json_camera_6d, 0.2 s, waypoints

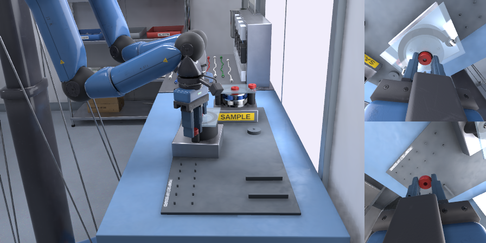R 28 23 1034, 5 93 37, 58 -33 75, 28. L 51 -33 1243, 5 93 36, -83 24 -50, 31. Base. Camera 560, -5 -93 -37
{"right": {"position": [0.028, 0.023, 1.034], "rotation": [-0.817, -0.176, 0.549, 0.575, -0.326, 0.750], "gripper": 0.028}, "left": {"position": [0.051, -0.033, 1.243], "rotation": [0.552, 0.278, -0.786, -0.833, 0.239, -0.500], "gripper": 0.031}, "base": [0.000, 0.000, 0.000]}

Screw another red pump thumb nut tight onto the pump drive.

{"right": {"position": [0.028, 0.023, 1.034], "rotation": [-0.817, -0.176, 0.549, 0.575, -0.326, 0.750], "gripper": 0.019}, "left": {"position": [0.050, -0.033, 1.244], "rotation": [0.552, 0.277, -0.786, -0.833, 0.239, -0.500], "gripper": 0.022}, "base": [0.000, 0.000, 0.000]}
